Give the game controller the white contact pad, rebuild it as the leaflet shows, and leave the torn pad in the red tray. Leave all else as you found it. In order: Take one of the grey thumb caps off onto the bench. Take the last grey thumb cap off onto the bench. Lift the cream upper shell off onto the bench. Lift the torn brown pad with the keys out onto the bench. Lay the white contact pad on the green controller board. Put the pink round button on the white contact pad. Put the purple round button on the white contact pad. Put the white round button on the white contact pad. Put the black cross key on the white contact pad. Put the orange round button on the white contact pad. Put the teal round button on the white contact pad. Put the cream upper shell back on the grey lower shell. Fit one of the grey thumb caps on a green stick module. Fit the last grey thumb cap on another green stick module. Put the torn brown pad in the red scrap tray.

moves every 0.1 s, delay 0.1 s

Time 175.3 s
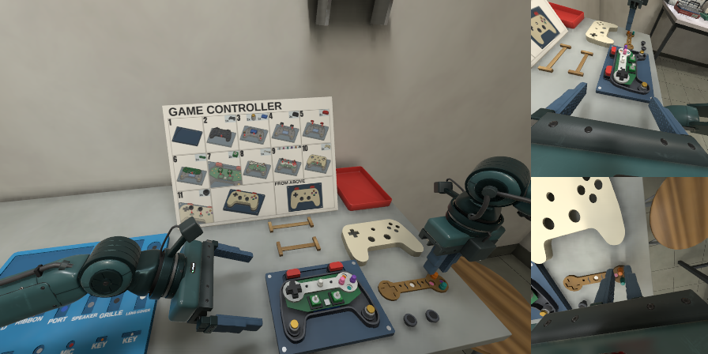C535 R583608320500600500599500517018e628550261 L494599306585550514516500401110e378575267 E500536

R500504499
R500505499
R500504499500500500503
R500502500500500500503
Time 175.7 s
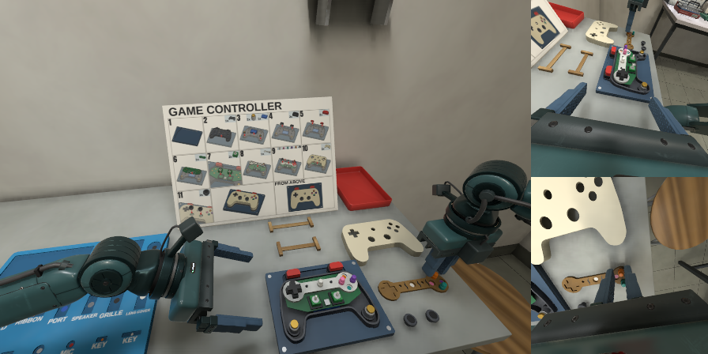C535 R583610320500600500599500517018e628550260 L494599306585550514516500401110e378575267 E500536

R500500500500500500497
R500500500
hold
hold
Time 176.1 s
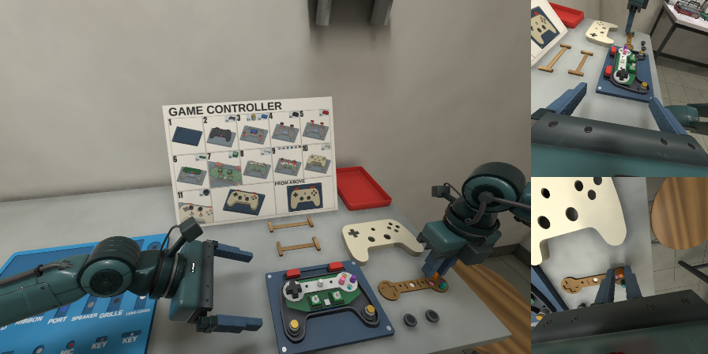C535 R583610320500600500599500517017e628550260 L494599306585550514516500401110e378575267 E500536

hold
R500500500500500500497
hold
R500500500500500500497
hold
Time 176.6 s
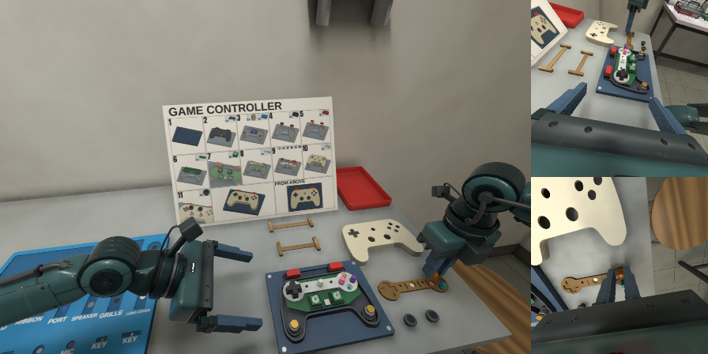C535 R583610320500600500599500517014e628550260 L494599306585550514516500401110e378575267 E500536

R500500500500500500497
hold
R500500500500500500497
hold
